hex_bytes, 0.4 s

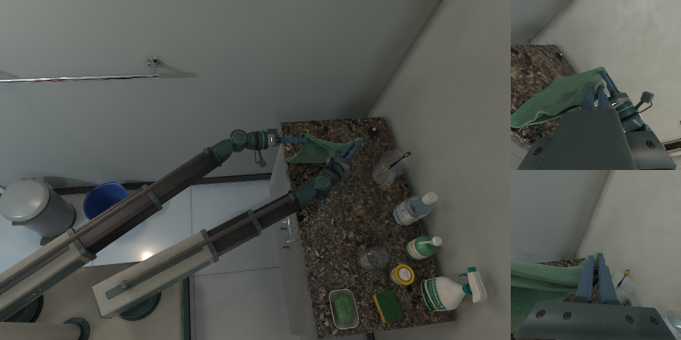R 439 983 601, 63 9 77, 75 -33 -57, 8. L 246 985 611, 99 10 11, 14 -89 -44, 6. Camera 2075, 7 90 44, 100 -7 0

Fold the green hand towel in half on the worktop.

7DE7EB80980180A7F5F297EC7E57FB800800800E81
